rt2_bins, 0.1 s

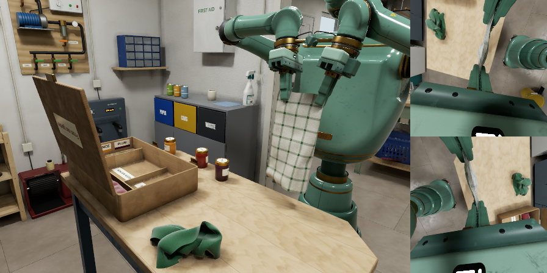R 455 0 330, 20 21 -96, 98 0 21, 2. L 454 101 331, 20 -20 -96, -98 0 -21, 2. Base. Camera 1127 390 438, -65 -70 -30, -73 68 1

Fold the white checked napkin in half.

0 117 127 125 128 130 128 255 117 127 125 128 130 128 253 128 128 128
